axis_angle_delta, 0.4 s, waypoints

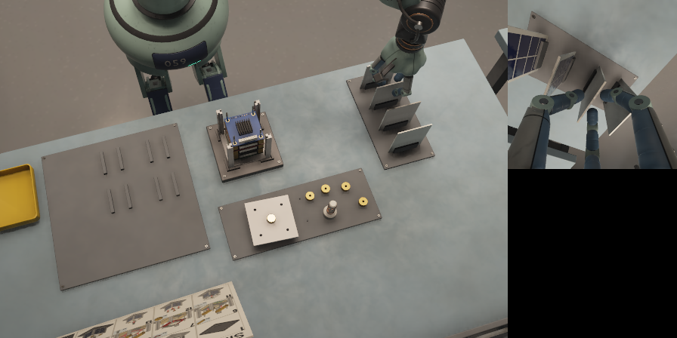R 368 446 94, 1 0 -100, -100 2 -1, 28, tips 0 -23 146, 19 11 146, -18 10 146. Base. Camera 934 -64 1136, -39 12 -91, 29 96 0

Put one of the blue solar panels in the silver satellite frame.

position: 0.0 0.0 0.0; rotation: 0.06 0.74 0.67 0.7; gripper: 1.9; thumb: 0.0 0.6 0.1; index: -0.4 -0.2 0.1; middle: 0.4 -0.2 0.1
base: 0.0 0.0 0.0
